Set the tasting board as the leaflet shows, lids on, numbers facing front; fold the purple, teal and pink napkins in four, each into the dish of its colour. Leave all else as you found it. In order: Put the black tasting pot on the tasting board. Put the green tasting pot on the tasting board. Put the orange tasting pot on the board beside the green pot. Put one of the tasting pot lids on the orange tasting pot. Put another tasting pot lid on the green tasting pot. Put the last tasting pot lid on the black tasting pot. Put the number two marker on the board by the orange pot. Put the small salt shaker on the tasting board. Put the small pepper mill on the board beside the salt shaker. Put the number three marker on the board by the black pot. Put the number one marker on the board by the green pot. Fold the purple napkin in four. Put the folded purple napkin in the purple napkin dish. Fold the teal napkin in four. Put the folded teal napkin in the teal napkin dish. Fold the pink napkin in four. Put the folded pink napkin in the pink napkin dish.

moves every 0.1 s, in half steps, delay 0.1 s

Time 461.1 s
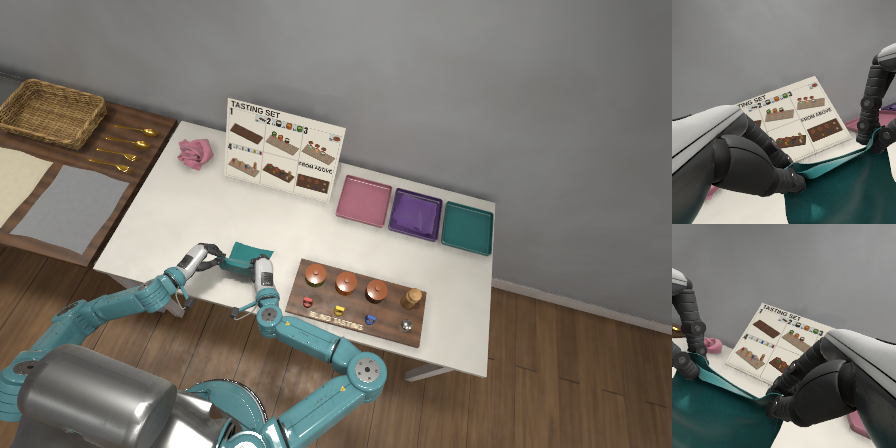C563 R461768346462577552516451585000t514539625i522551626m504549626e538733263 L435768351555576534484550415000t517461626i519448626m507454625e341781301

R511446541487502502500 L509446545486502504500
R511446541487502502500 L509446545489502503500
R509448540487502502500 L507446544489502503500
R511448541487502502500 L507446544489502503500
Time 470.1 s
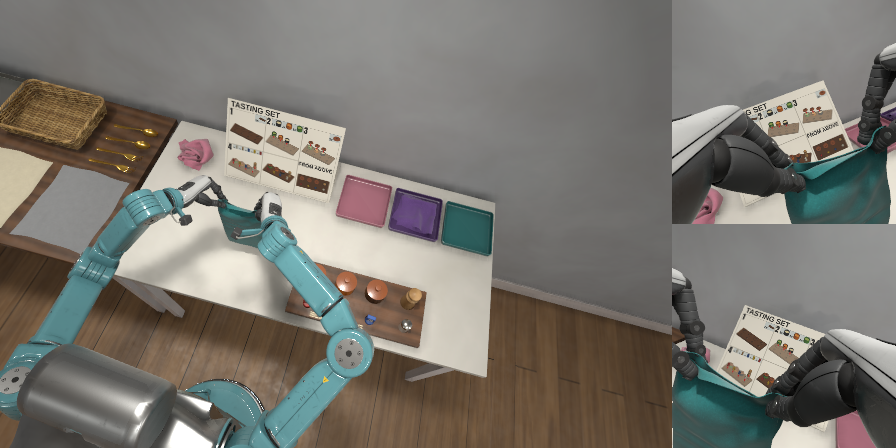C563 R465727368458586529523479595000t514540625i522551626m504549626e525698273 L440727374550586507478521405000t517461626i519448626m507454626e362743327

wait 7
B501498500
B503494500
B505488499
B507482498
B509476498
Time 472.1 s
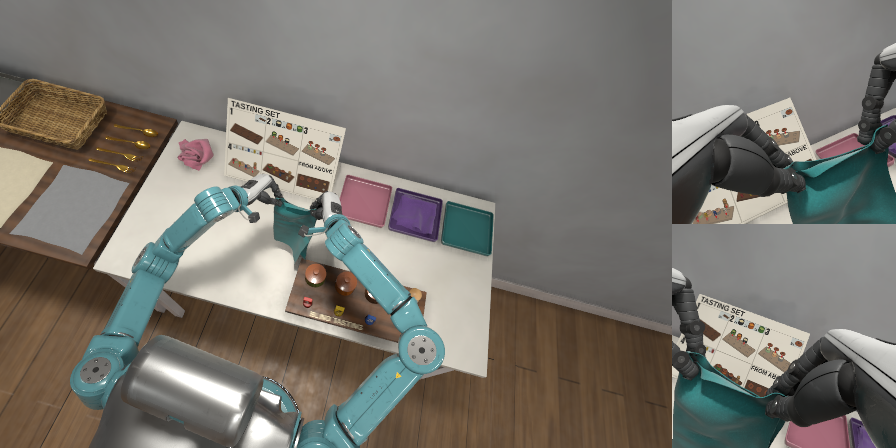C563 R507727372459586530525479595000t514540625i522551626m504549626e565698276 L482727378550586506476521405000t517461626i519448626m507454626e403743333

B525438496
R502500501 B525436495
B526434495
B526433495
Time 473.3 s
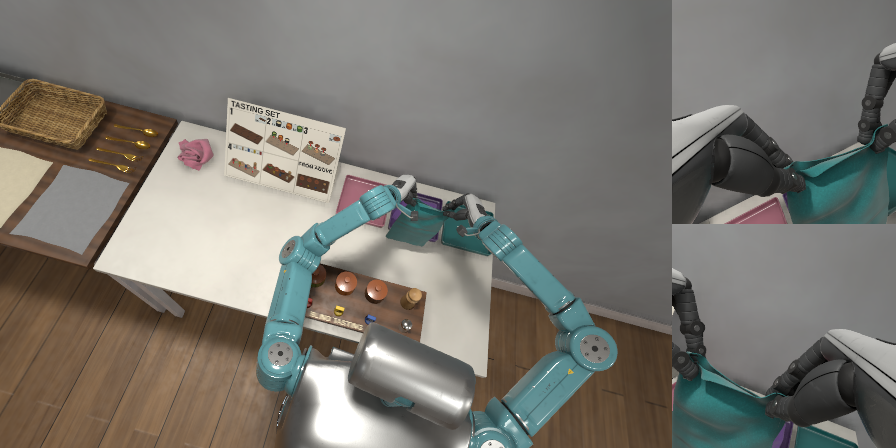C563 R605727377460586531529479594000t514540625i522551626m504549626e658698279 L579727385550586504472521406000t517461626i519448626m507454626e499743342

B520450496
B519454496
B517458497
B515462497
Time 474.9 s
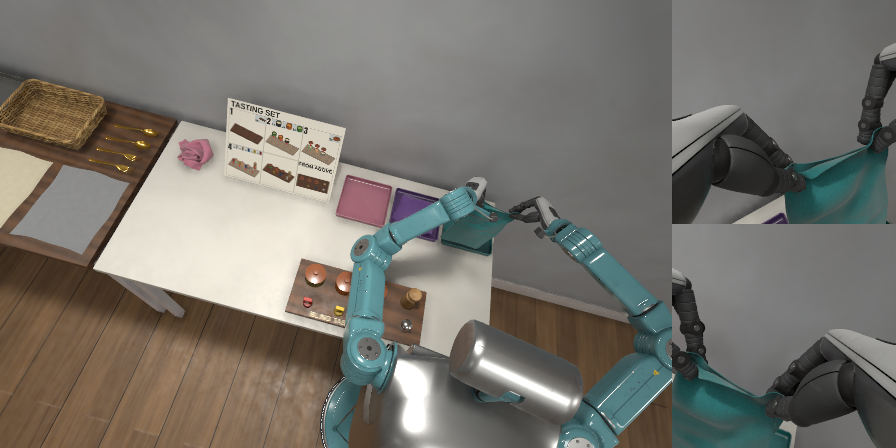C563 R652727378461586532531479593000t514540625i522551626m504549626e703698279 L627727386550586503470521407000t518461626i519448626m507453626e546743346

R500500500 L500500500
hold
hold
hold
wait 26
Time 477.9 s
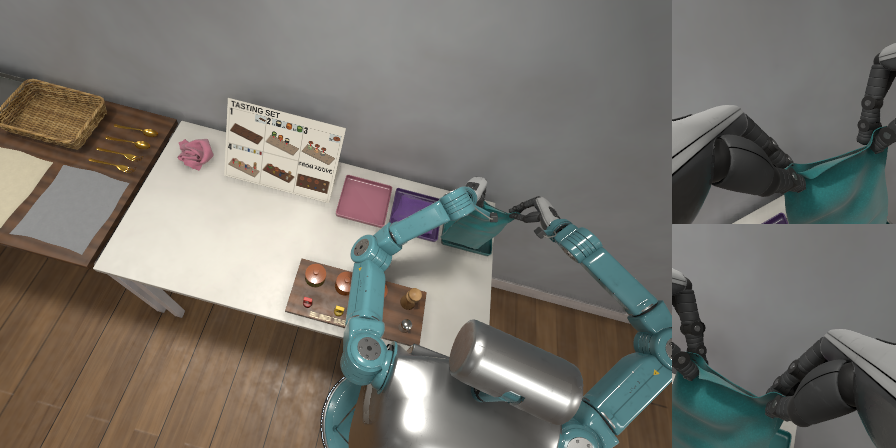C563 R652727378461586532531479593000t514540625i522551626m504549626e703698279 L627727386550586503470521407000t518461626i519448626m507453626e546743346

hold
hold
hold
hold
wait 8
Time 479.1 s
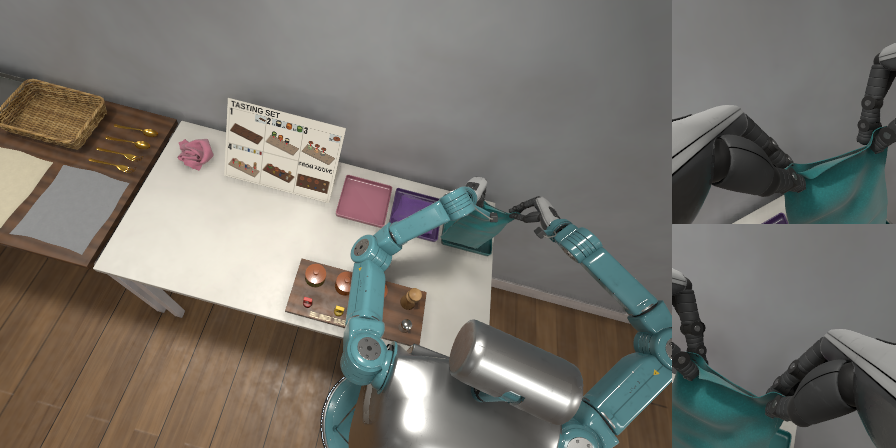C563 R652727378461586532531479593000t514540625i522551626m504548626e703698279 L627727386550586503470521407000t518461626i519448626m507453626e546743346

hold
hold
hold
hold
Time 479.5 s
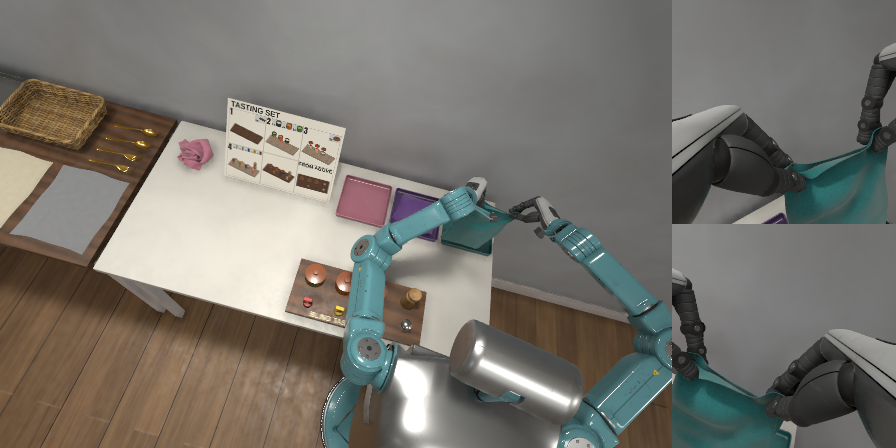C563 R652727378461586532531479593000t514540625i522551626m504548626e703698279 L627727386550586503470521407000t518461626i519448626m507453626e546743346

hold
hold
hold
hold
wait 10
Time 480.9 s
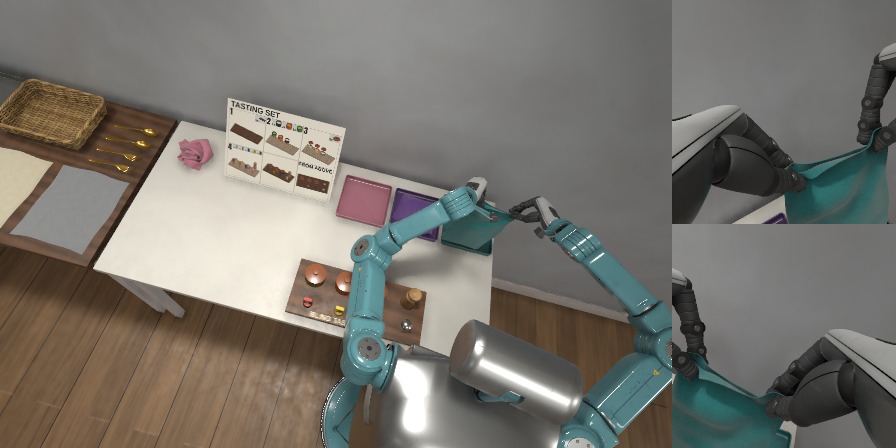C563 R652727378461586532531479593000t514540625i522551626m504548626e703698279 L627727386550586503470521407000t518461626i519448626m507453626e546743346

hold
hold
hold
hold
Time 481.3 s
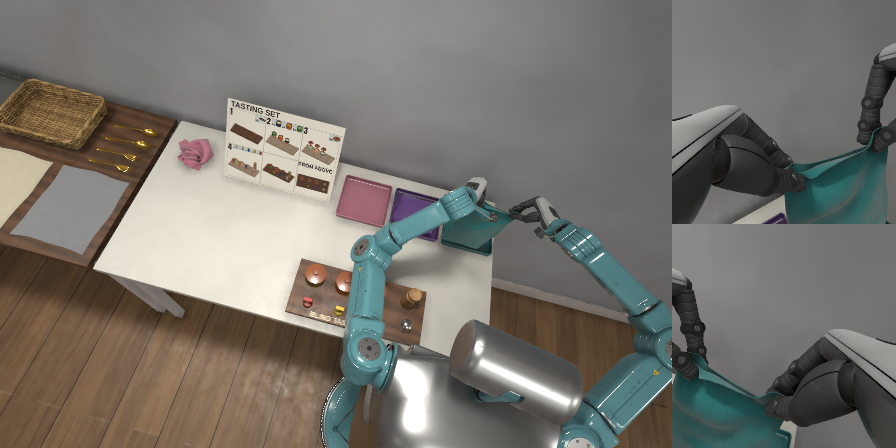C563 R652727378461586532531479593000t514540625i522551626m504548626e703698279 L627727386550586503470521407000t518461626i519448626m507453626e546743346

hold
hold
hold
hold
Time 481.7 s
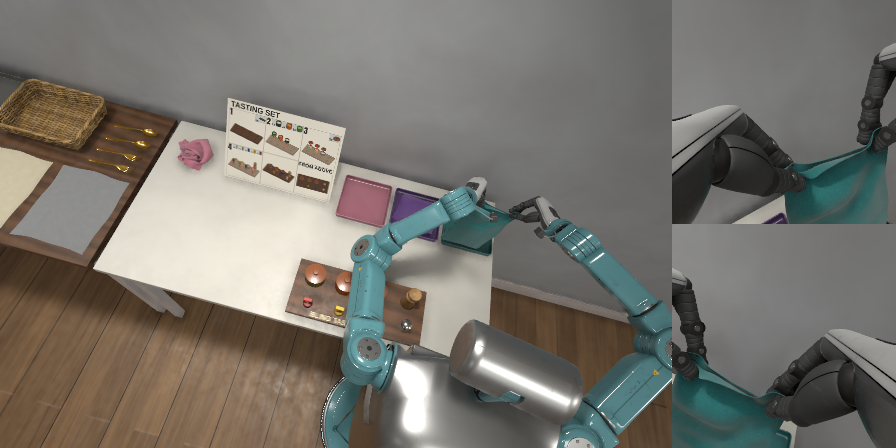C563 R652727378461586532531479593000t514540625i522551626m504548626e703698279 L627727386550586503470521407000t518461626i519448626m507453626e546743346

hold
hold
hold
hold
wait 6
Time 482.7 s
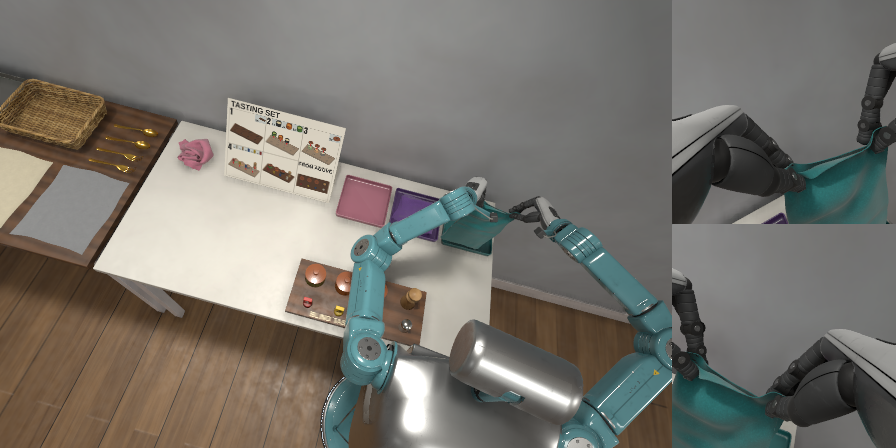C563 R652727378461586532531479593000t514540625i522551626m504548626e703698279 L627727386550586503470521407000t518461626i519448626m507453626e546743346

hold
hold
hold
hold
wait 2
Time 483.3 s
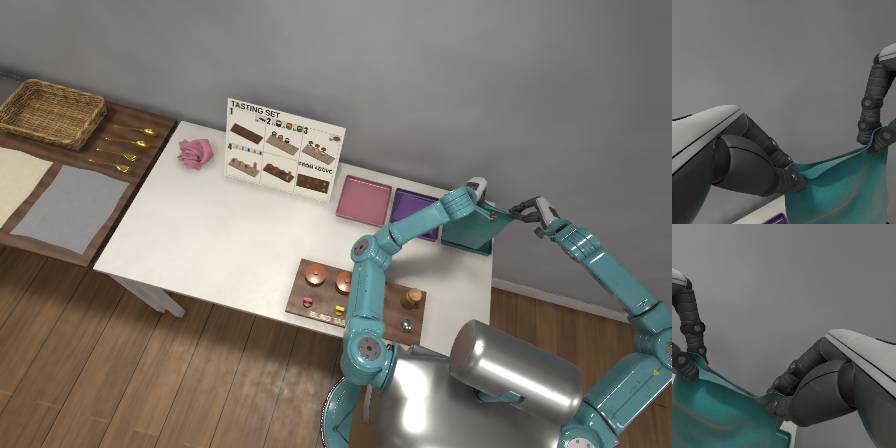C563 R652727378461586532531479593000t514540625i522551626m504548626e703698279 L627727386550586503470521407000t518461626i519448626m507453626e546743346

hold
hold
hold
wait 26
R502502501 L502502501
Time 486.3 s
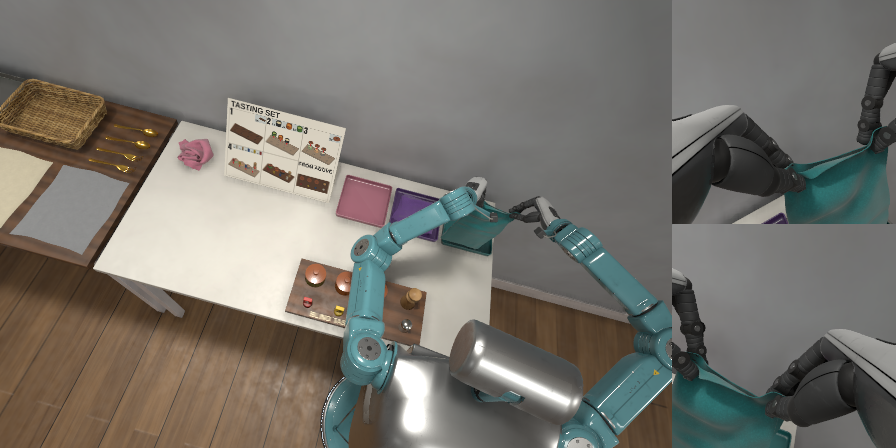C563 R652727378461586532531479593000t515540625i522551626m504548626e703698279 L627727386550586503470521407000t518461626i519448626m507453626e546743346

R506504501500498500500 L503504502500498500500
R511508504 L508508502
R517510507500496500500 L514510504500496500500
R523512509500496500500 L518512506500496500500
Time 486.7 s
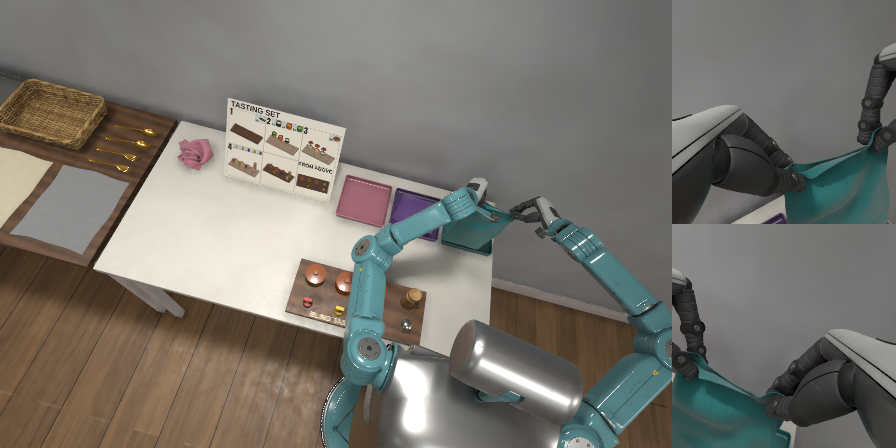C563 R654729379461586532530479593000t515540625i522551626m504548626e704699279 L628729387550586503471521407000t518461626i519448626m507453626e547743346

R524514510500494500500 L519514507500494500500
R526516511500494500500 L520516505500494500500
R526516511500494500500 L519518507500494500500e504498500
R523516509500496500500 L518516506500494500500e498492503
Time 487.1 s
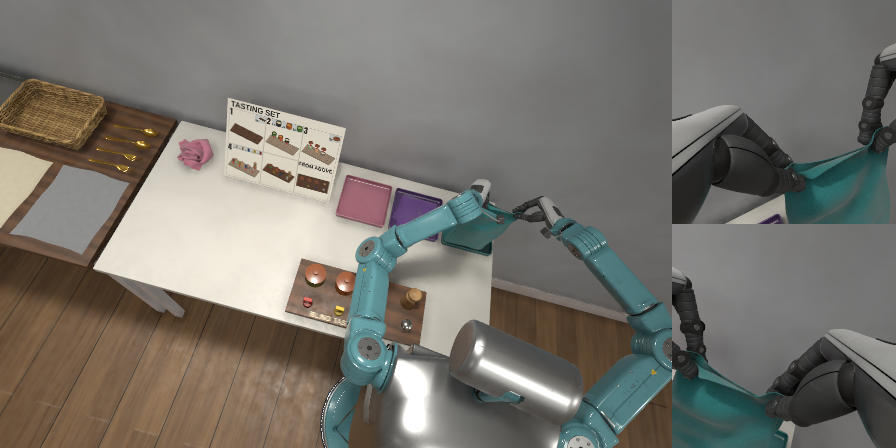C563 R658732381459586530526479594000t515540625i522551626m504548626e705702279 L633732388550586505475521405000t518461626i519448626m507453626e550744345

R521512508500496500500 L513512505e496492502
R516508505 L507508504500498500500
R510504503500498500500 L502504504500498500500
hold
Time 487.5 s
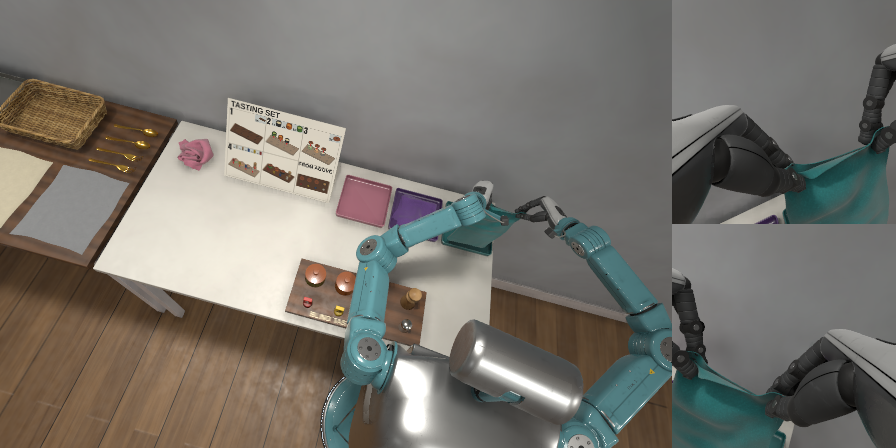C563 R662734382458586529523479595000t515540625i522551626m504548626e706705279 L636734389550586507477521405000t518461626i519448626m507453626e550743345

R504500500 L499502502
R503500499 L497500501
hold
hold
hold
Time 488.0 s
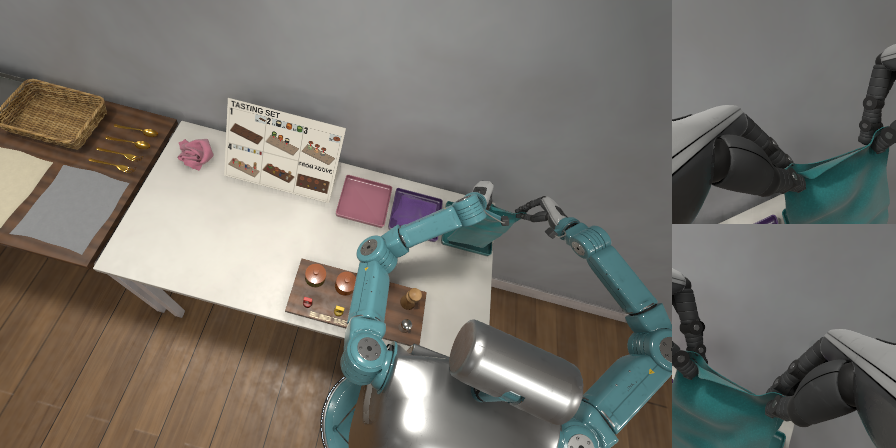C563 R662734383458586529523479595000t515540625i522551626m504548626e706705279 L636734389550586507477521405000t518461626i519448626m507453626e550743345

hold
R503504502501500498500 L497504505
R505508508 L499508509502500501500
R507518516503500499500 L501518517503500499500
R507524523503500499500 L502526524505500499500
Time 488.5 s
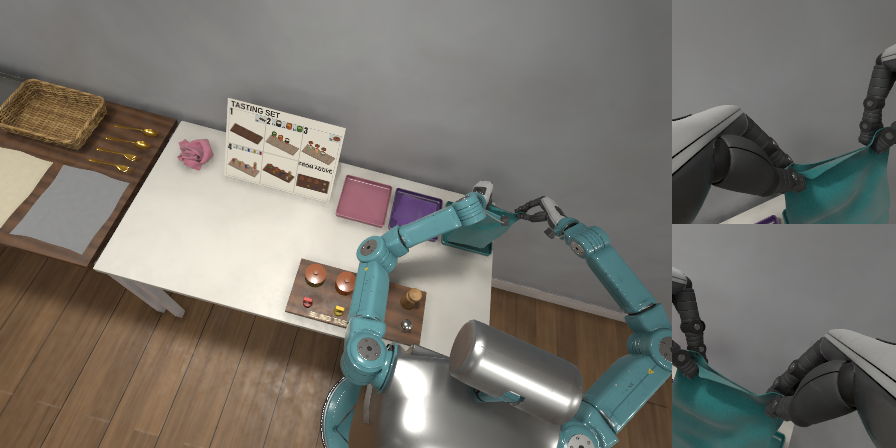C563 R662735383459586529522479595000t515540625i522551626m504548626e706706279 L636735389550586507477521405000t518461626i519448626m507453626e550743345

R508530526504500498500 L503532530
R509532528505502499500 L503532530504500500500
R510534529505502499500 L505532531505498499500
R509534531505500499500 L504534533505498499500
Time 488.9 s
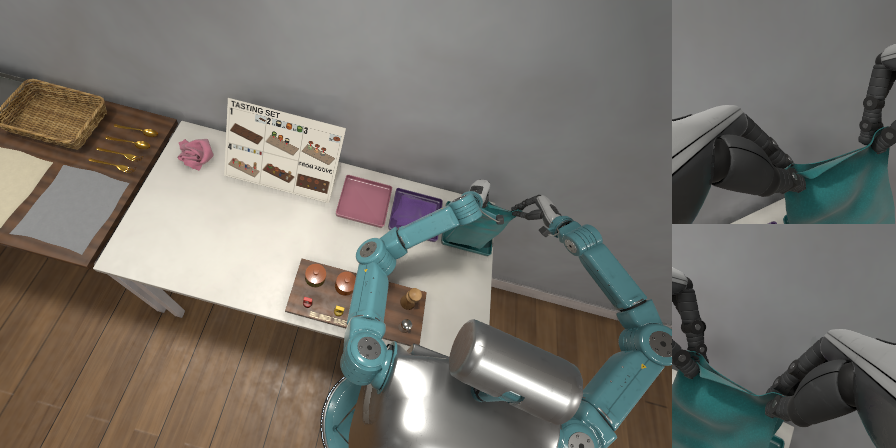C563 R663741389459586532522476594000t515540625i522551626m504548626e704710283 L637741395551586509477524406000t518461626i519448626m507453626e550746344

R509534531505500499500e486518520 L504534533505500499500
R510534529505500499500e486514515 L504534533505500499500
R510534529505500499500e486520515 L505534531505500499500
R510534529505500499500 L505534531505500499500
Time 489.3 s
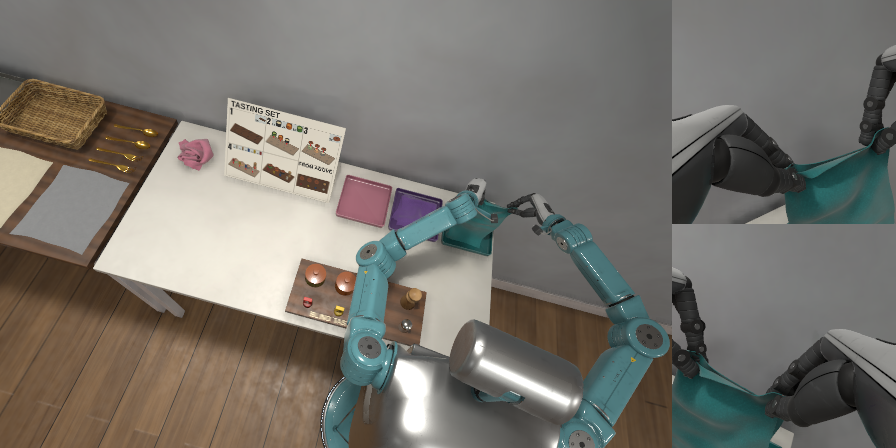C563 R665748395459585535522472594000t515540625i522551626m504548626e702714287 L639748402552585513478528407000t518461626i519448626m507454626e550749343

R509534531505502499500 L505534531505500499500
R509534531506502497500 L504534533505500499500
R510534529 L502534532505498499500
R510534529505500499500 L505534531505498499500
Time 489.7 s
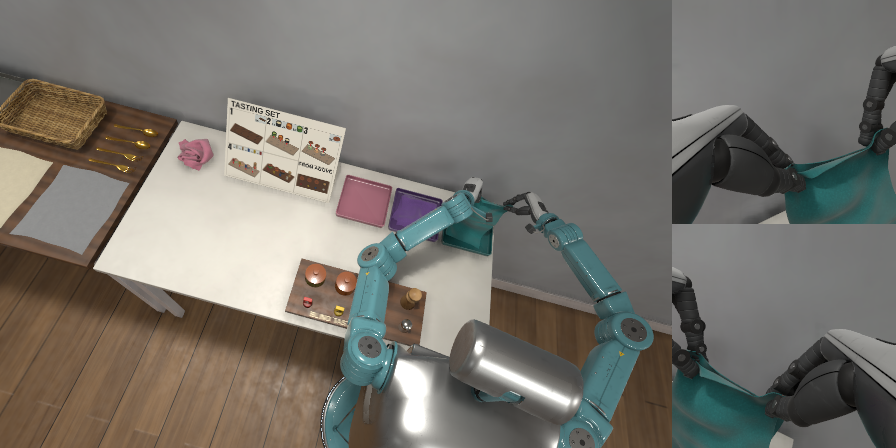C563 R666755402460584538522468592000t515540625i522551626m504548626e698719291 L641755408553584516478531408000t518461626i519448626m507454626e552751342

R509534531505500499500 L505534531507500500500
R509532531505500499500 L504534533
R509532531505502499500 L504534533505500499500
R509534531505502499500 L504532533505498499500
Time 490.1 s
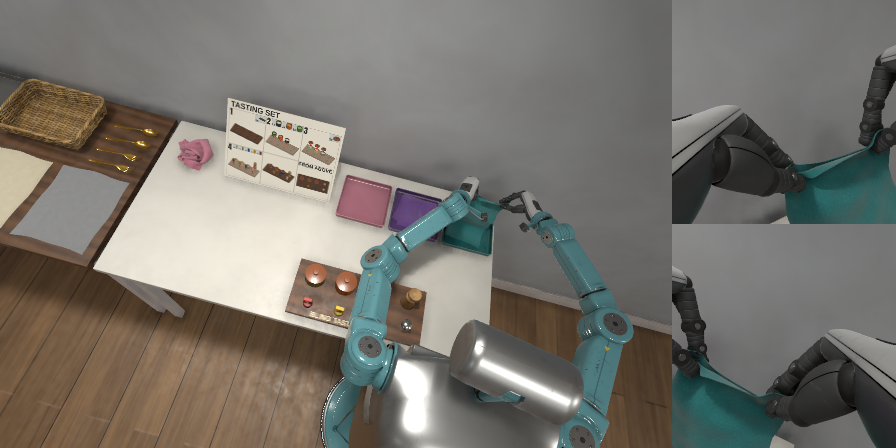C563 R668762408461583540521465591000t515540625i522551626m504548626e692726295 L642762414553583519478535409000t518461626i519448626m507454626e554751341

R509534531506500497500 L505534531505498499500
R509532531506500497500 L505532531505500499500
R510532527505502499500 L503532527505500499500
R510532522505502499500 L500532523505500499500
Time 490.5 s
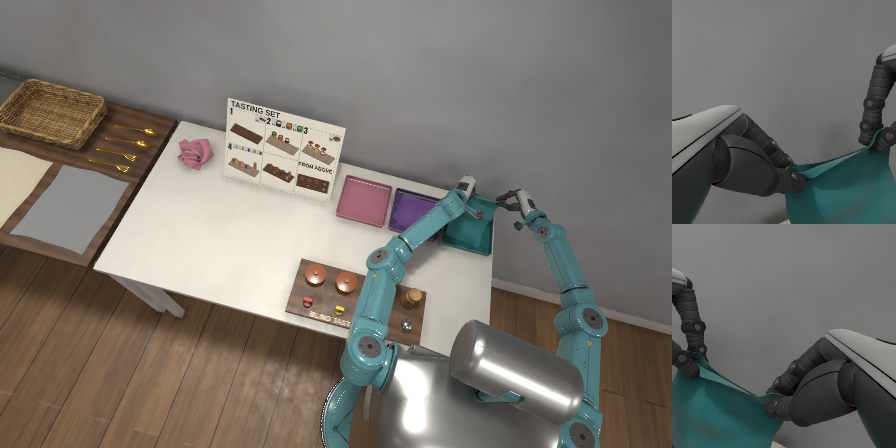C563 R669769415462581544521461590000t515540625i522551626m504548626e683735300 L644769421554581522479538410000t518461626i519448626m507454626e559751340

R507532509 L498532508504500500500
R498532487 L493528491
R496528475 L492526479
R494528466503500499500 L490528471502498501500
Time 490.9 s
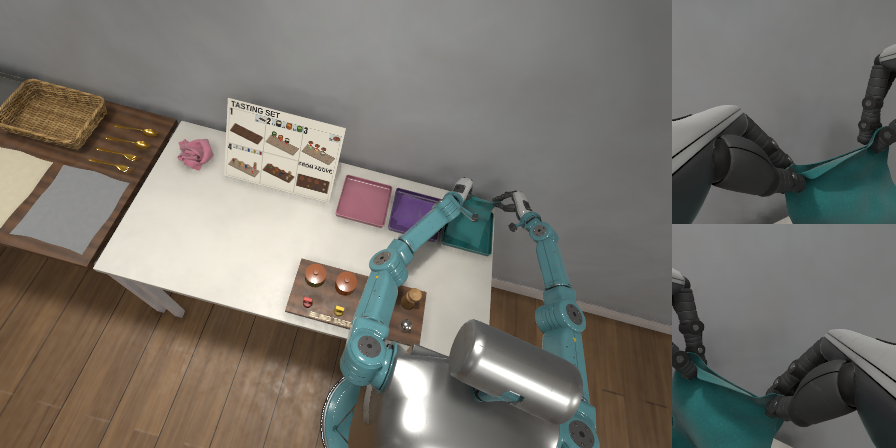C563 R670775417463581546521459589000t515540625i522551626m504548626e676739302 L644775422554580524479541411000t518461626i519448626m507454626e560753339

R493528465 L486528469e466542491
R493528465 L486528469501500498500e467536490
R493526465 L490526471e472534488
R493526465 L488524472502500501500
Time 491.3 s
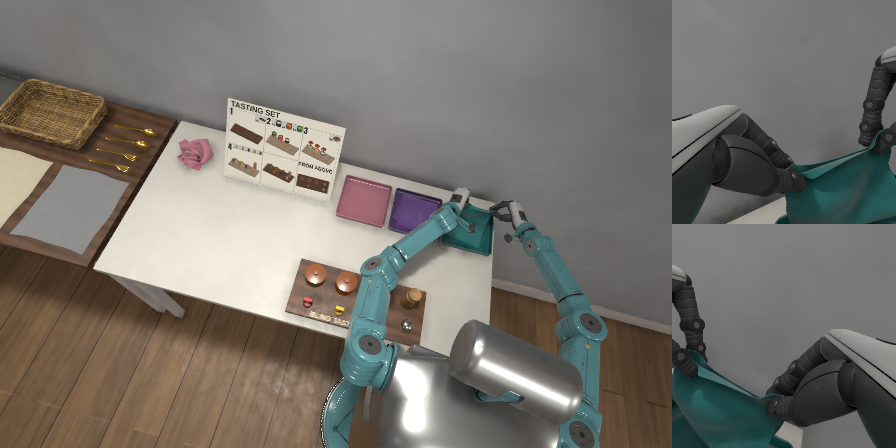C563 R668781410463580547521458588000t515540625i522551626m504548626e689739296 L642781416554580525479542412000t518461626i519448626m507454626e554761337

R493526465 L488526472502500501500
R493524468502500501500 L488526472
R495522469 L488524472
R494522471 L490524473
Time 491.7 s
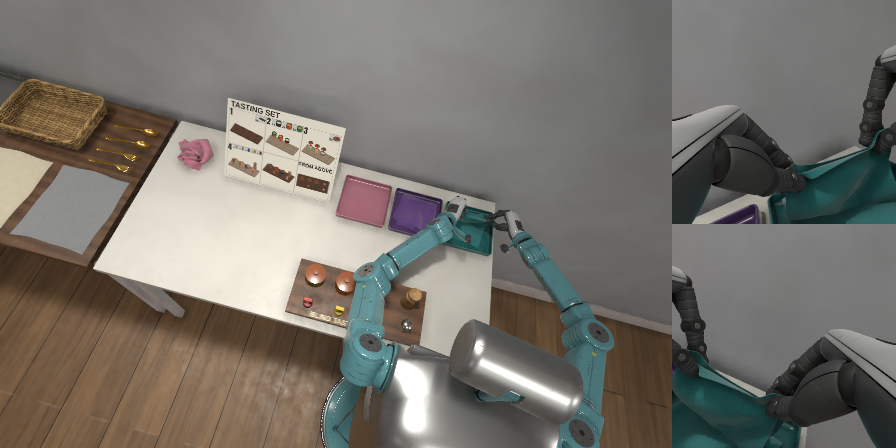C563 R667786404463580547521457588000t515540625i522551626m504548626e694745290 L641786410555580526479543412000t518461626i519448626m507454626e550768334

R494522471 L490524473
R494524471 L490524473502500501500
R494524471501500498500 L490524473
R496522472 L489524475
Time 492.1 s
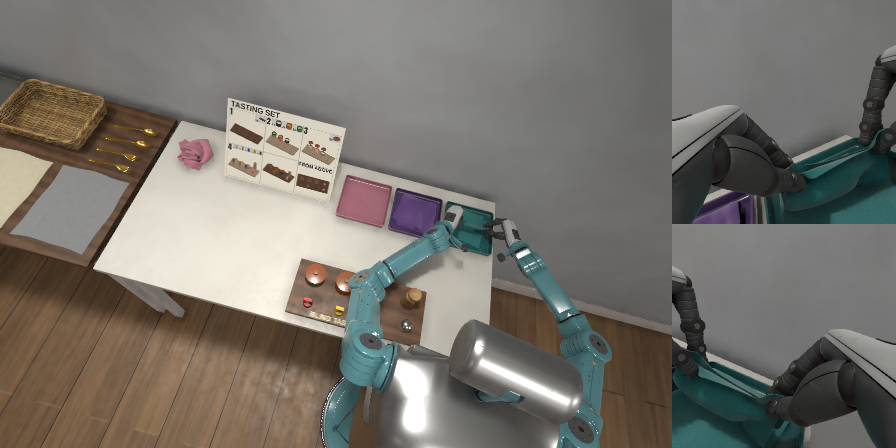C563 R665791398463580548521457588000t515540625i522551626m504548626e697753285 L639791404555580526479543412000t518461626i519448626m507454626e547773330

R496520472 L489522475
R497516477502500501500 L492518479
R497512485 L494514487500500500500
R499510495 L493522491
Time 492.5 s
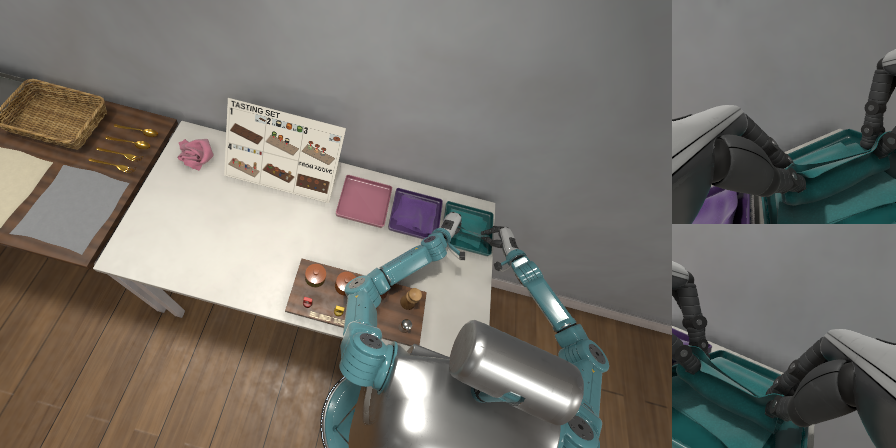C563 R664795392463579549521456587000t515540625i522551626m504548626e698759279 L638793399555579527479544413000t518461626i519448626m507454626e545777327

R499500502 L499502502500500500500
hold
L497502501500500500500
hold
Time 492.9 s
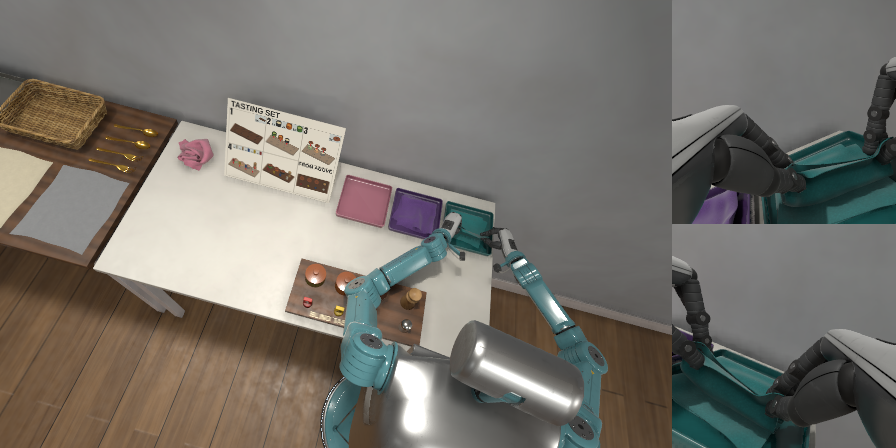C563 R664796392463579549521456587000t515540625i522551626m504548626e698760279 L638793399555579528479545413000t518461626i519448626m507454626e545777327

L497504501
L499502502500500500500
Le493492508
Le489486514
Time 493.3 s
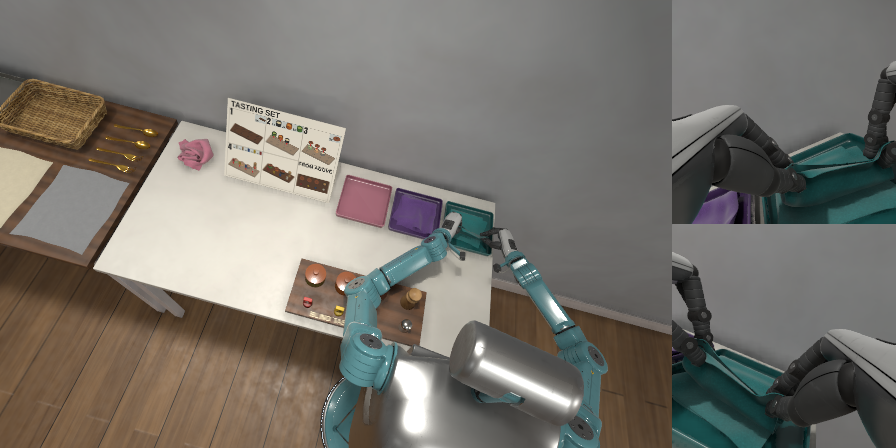C563 R663796392463579549521456587000t515540625i522551626m504548626e698760279 L638792399556578528480546413000t518461626i519448626m507454626e545777327

Le487482518
hold
hold
hold
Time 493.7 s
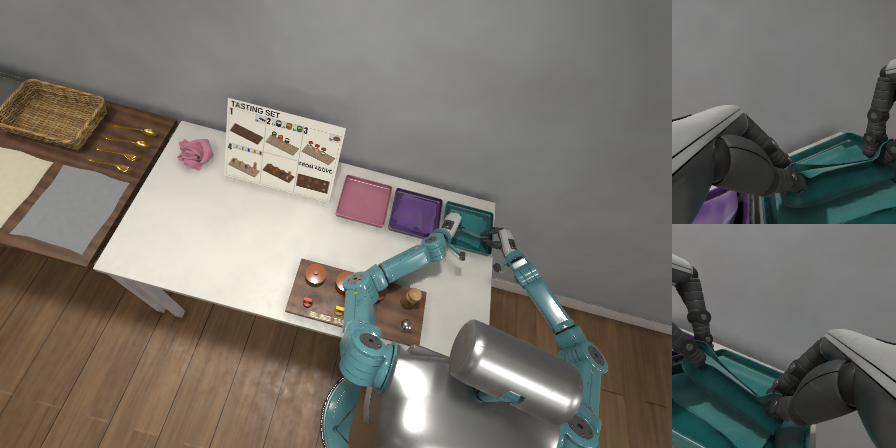C563 R663796392463579549521456587000t515540625i522551626m504548625e698760279 L638793399556578528480546413000t518461626i519448626m507454626e543775329

hold
L500500500
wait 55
Le492490509
Le483472525
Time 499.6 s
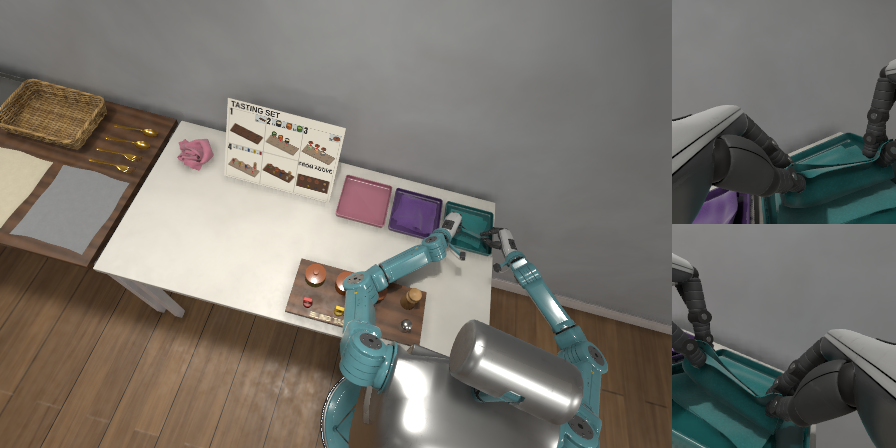C563 R663796392463579549521456587000t515540625i522551626m504548625e698760279 L638793399556578528479545413000t518461626i519448626m507454626e543775329

Le479458536
Le480452537
Le484450535
Le488448532
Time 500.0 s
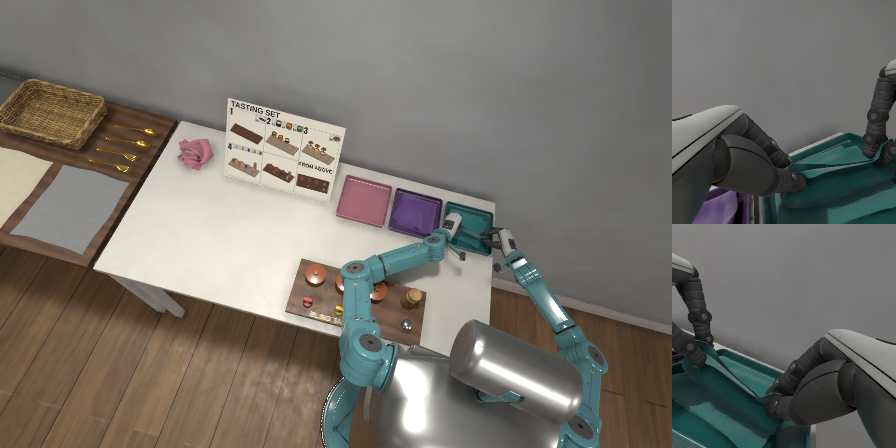C563 R663796392463579549521456587000t515540625i522551626m504548625e698760279 L639793399556578528480546413000t518461626i519448626m507454626e539767335

Le492446530
Le497446528
L497500501e501444526
Le505444524
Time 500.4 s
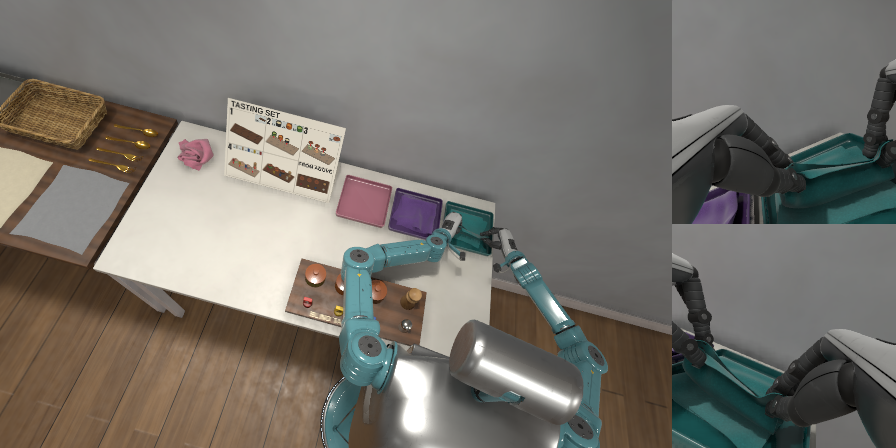C563 R663796392463579549521456587000t515540625i522551626m504548625e698760279 L639793399556578528480546414000t518461626i519448626m507454626e538756342

Le509442519
Le513444517
Le517442515
L499500502e514458511
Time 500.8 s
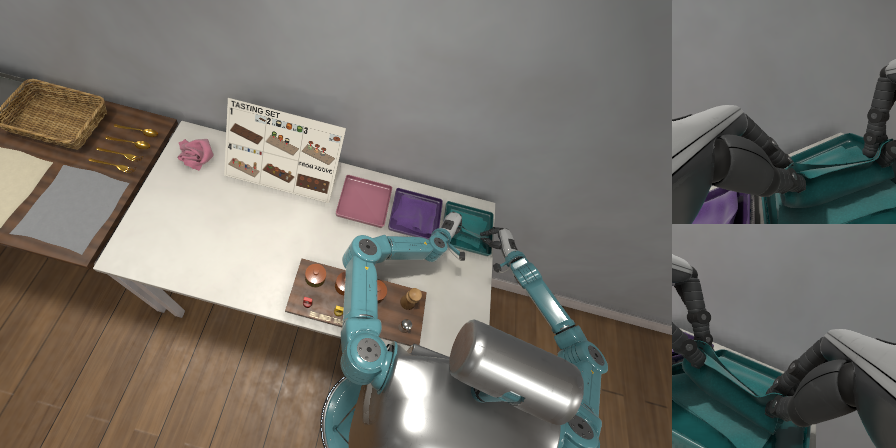C563 R663796392463579549521456587000t515540625i522551626m504548625e698759279 L639793399556578528479546414000t518461626i519448626m507454626e539745346

Le507478504
R502500501
hold
hold
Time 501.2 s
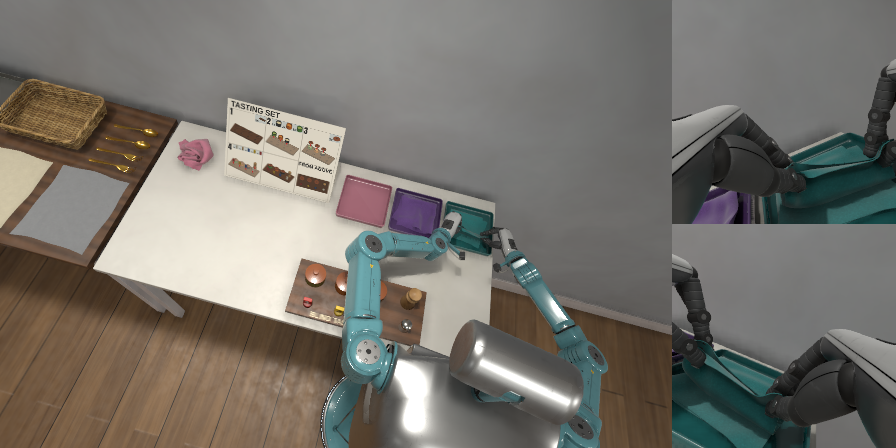C563 R663796392463579549521456587000t515540625i522551626m504548625e698759279 L638793399556578528479546413000t518461626i519448626m507454626e541739347

hold
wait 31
R498502496500502500500 L496504500500502500500
R494504494500504500500 L494508499500504500500
R492508493500506500500 L492510498499506502500
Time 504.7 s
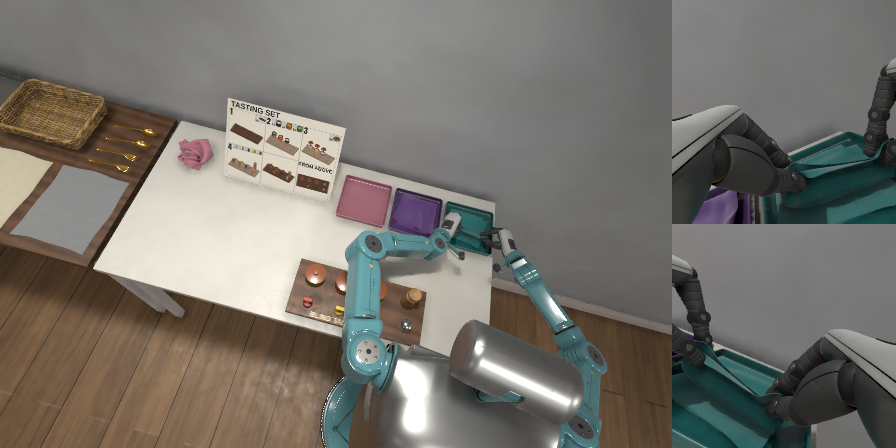C563 R663796392463579549522456587000t515540625i522551626m504548625e698760279 L638793399556578527478545414000t518461626i519448626m507454626e541739347

R492506490500508500500 L491512499499508502500
R490508489500510500500 L489514498499508502500
R492508490500510500500 L489514498499508502500
R492508490498510499500 L489514498499510502500
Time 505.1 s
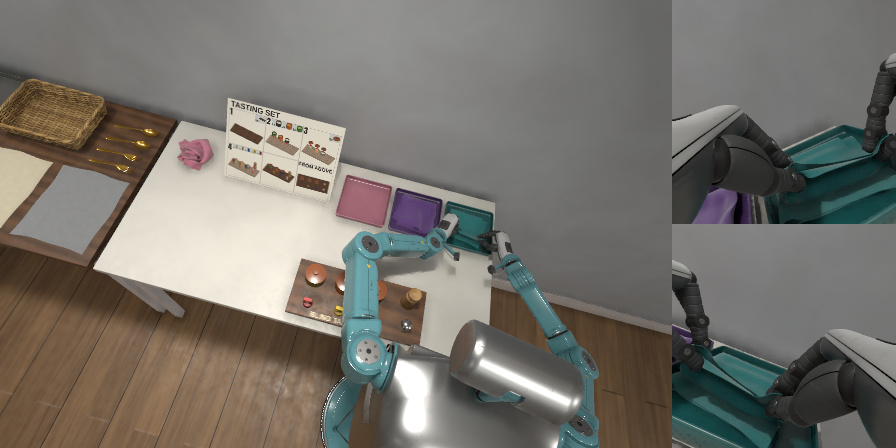C563 R661798390466579551527456586000t515540625i522551626m504548625e695766276 L636796398557579524474544414000t518461626i519448626m507454626e539741347

R492508490498508499500 L489514498500510500500
R493506491501508498500 L491512499500506500500
R495504492501506498500 L493510500499504502500
R499504495500504500500 L495506501499504502500
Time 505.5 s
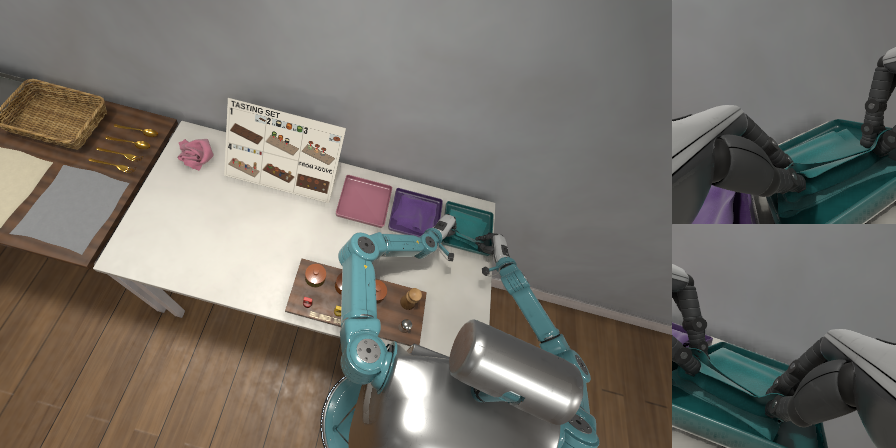C563 R660799388470579553532456584000t515540625i522551626m504548625e693771274 L635798398558579520468544416000t518461626i519448626m507454626e537742347

L495504501500502500500
R502500501
hold
hold
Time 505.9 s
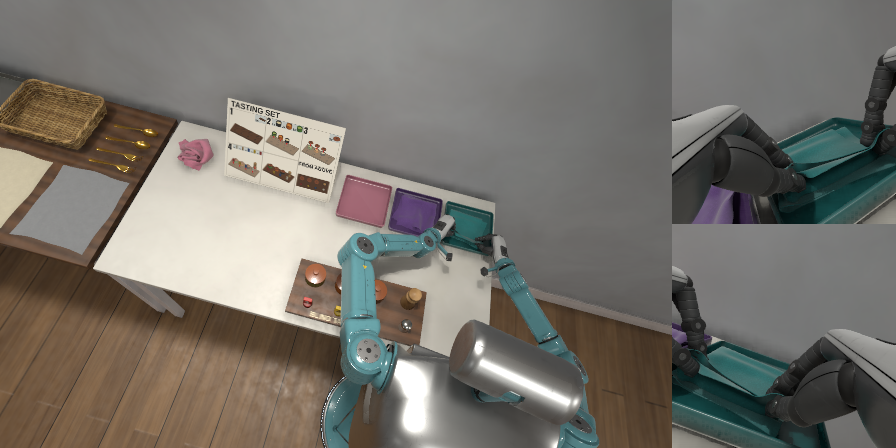C563 R659799388470579553533456584000t515540625i522551626m504548625e692772274 L635799398558579519467544416000t518461626i519448626m507454626e536743346

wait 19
R503496499 L499500502i500518492
R503492499t503521491i498487494m501495497 Lt500475490i501514494m498505496
Rt501506496i499503500m500506499 L497498501t498492496i501501498m497494499
Rt501491499i500512500m500513500 Lt496510499i499489500m497483500
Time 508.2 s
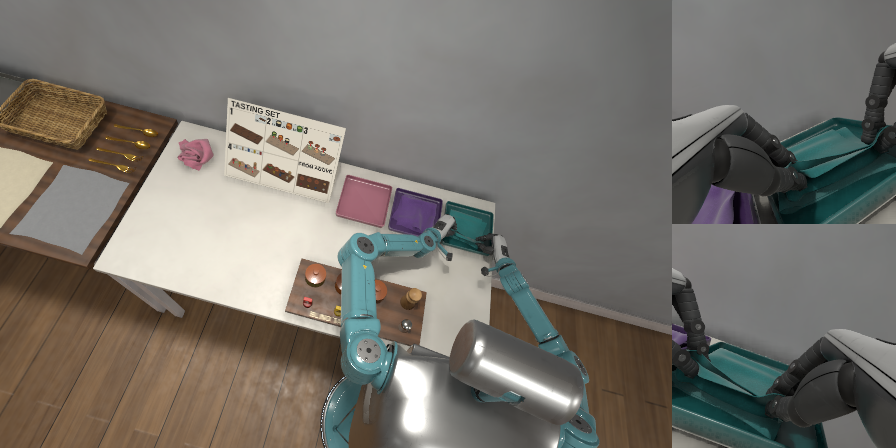C563 R659798388470579553533456584000t515539625i521551626m504549625e692771274 L635799398558579519467544416000t519460626i523447627m506454625e536743346

Rt500487499i500515499m500518501 Lt496514499i499487499m499481501
Rt500484501i500515499m500514500 Lt497517499i499486499m499484500
Rt500491501i500508500 Lt499509499i499493499m500492500
Rt500497500i500502500 Lt500503500i499498500m500497500
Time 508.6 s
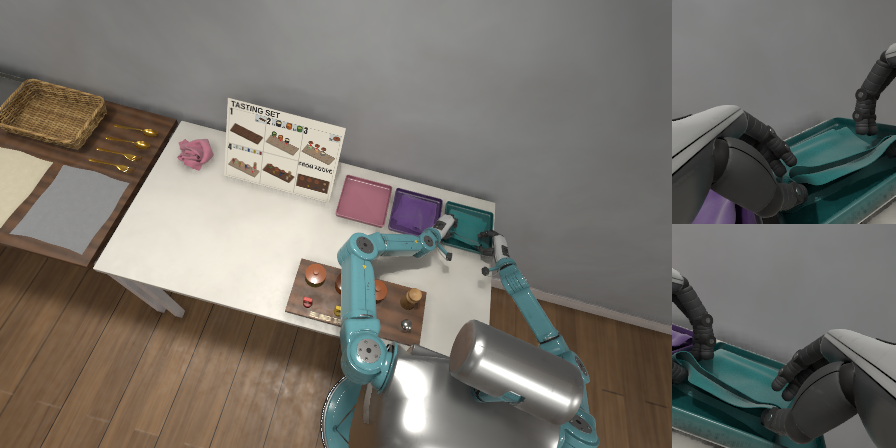C563 R660798388471579553533456584024t515527624i521567625m504566625e692771274 L634799398558579519467544416024t515473624i521433625m504434625e536742346

hold
R497500501t500501500m500499500 Lt500499500
Lt500499500
hold
hold
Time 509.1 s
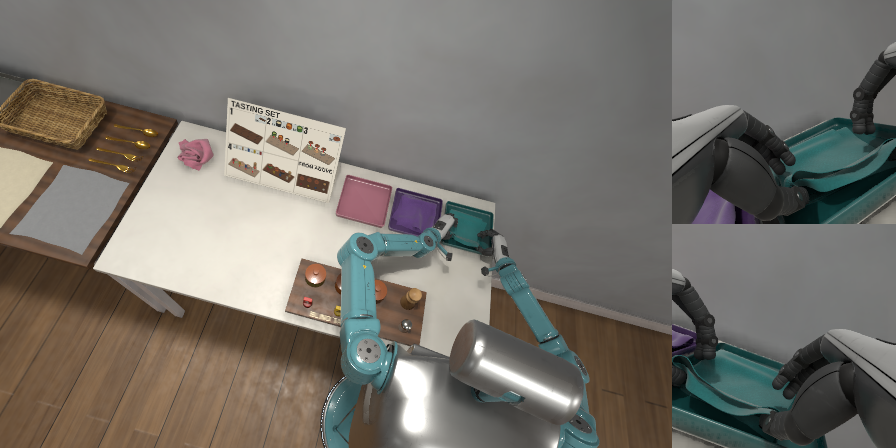C563 R659798388471579553533456584025t515527624i521567625m504566625e692771274 L634799398558579519467544416026t515473624i521433625m504433625e536742346

R499496495 L499500495
R496494491 L495498488
R494492487 L493496484
R493492484 L492494482e489488503
R494492483 L493492480
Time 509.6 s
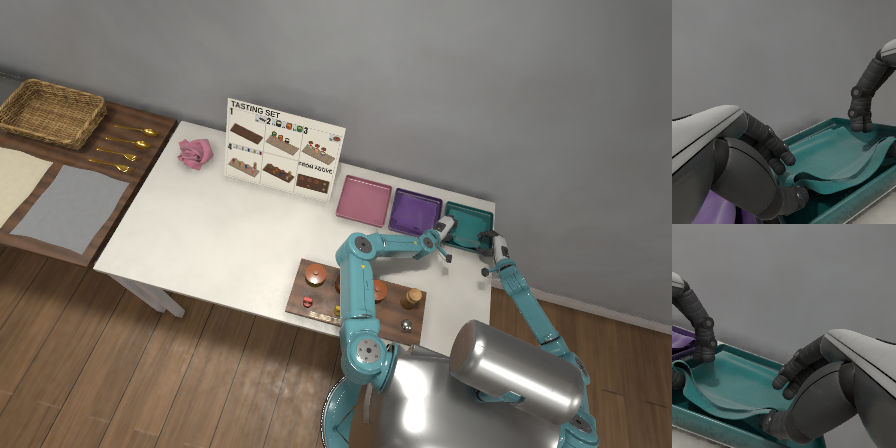C563 R659797386470579553533456584025t515527624i521567625m504566625e693772273 L634798396558579519467544416026t515473624i521433625m504433625e534742346

R494490483 L492488479
R492488482 L491486481
R491484481 L491482481
R494482483 L491478481
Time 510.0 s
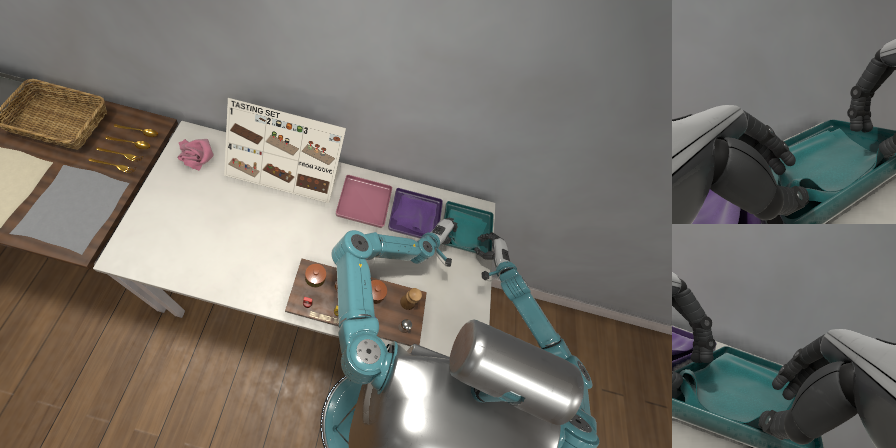C563 R657795383470579553533456584025t515527624i521567625m504566625e694772270 L632796391558579519467544416026t515473624i521433625m504433625e531740347

R497474485 L488470486
R502464489 L486462489
R506456494 L481454493e477462503
R506454494 L480452495e476458502
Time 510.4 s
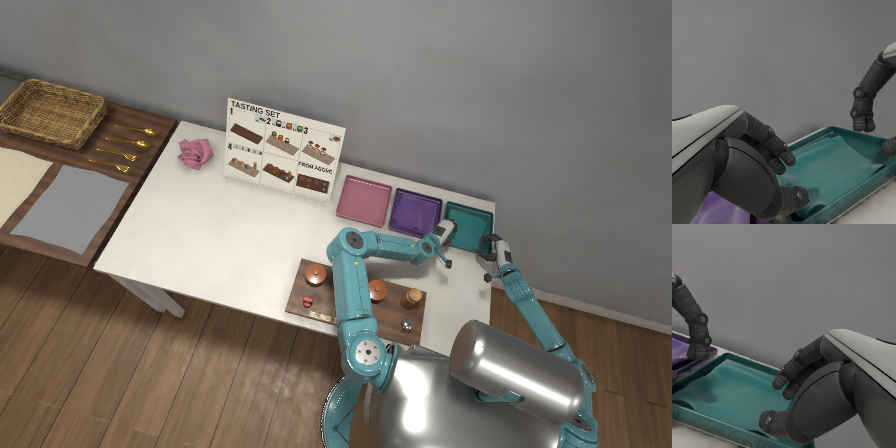C563 R657789379471579553533456584025t515527624i521567625m504566625e697771269 L629790388558579519467544416026t515473624i521433625m504433625e527736347

R505456496 L481454496e477462500
R505466496 L486466496
R504476498 L492476498
L497488498
